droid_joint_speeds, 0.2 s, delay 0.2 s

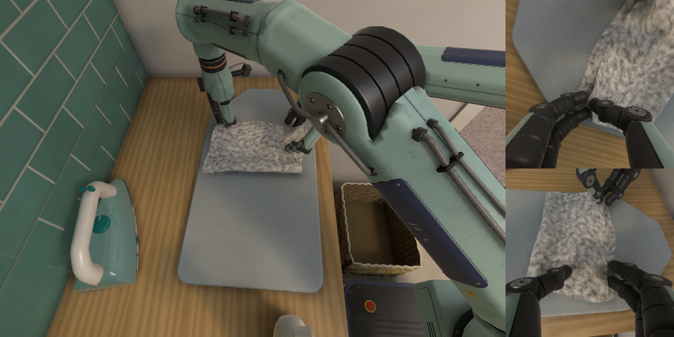R joints -52 84 3 37 -13 53 41, 531 516 59, 10 54 -84, 99 -11 5, 60, tips 0 -42 176, 15 40 178, -15 41 178. L joints 34 45 -12 49 -34 89 -39, 574 704 61, -3 -2 -100, -89 -45 3, 0, tips 0 10 174, 15 -11 177, -15 -8 176. Torso joints 531. Camera 97 571 604, 51 7 -86, 6 -100 -5

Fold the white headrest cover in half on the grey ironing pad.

[0.00, 0.00, 0.00, -0.01, 0.00, 0.00, 0.00, 0.60, 0.000, 0.000, 0.000, 0.000, 0.000, 0.000, 0.000, 0.000, 0.000, 0.05, 0.20, -0.02, -0.37, -0.01, 0.20, 0.00, 1.00, 0.000, 0.000, 0.000, 0.000, 0.000, 0.000, 0.000, 0.000, 0.000, 0.000]
